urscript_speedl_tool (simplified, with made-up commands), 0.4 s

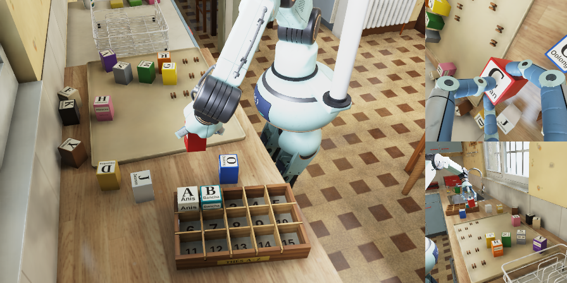R -41 591 692, -20 78 59, 13 62 -77, 31, tips 0 -9 137, 30 6 144, -30 4 144. Base. Camera 764, 0 68 73, 100 0 0

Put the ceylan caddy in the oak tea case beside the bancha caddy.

speedl(in_tool([0.054, 0.093, -0.074, -0.14, -0.90, -1.10]), a=5)
rq_move(227)
set_thumb([0.000, 0.002, -0.002])
set_index([0.007, -0.010, 0.005])
set_middle([-0.005, -0.005, 0.005])
set_base([0.000, 0.000, 0.000])
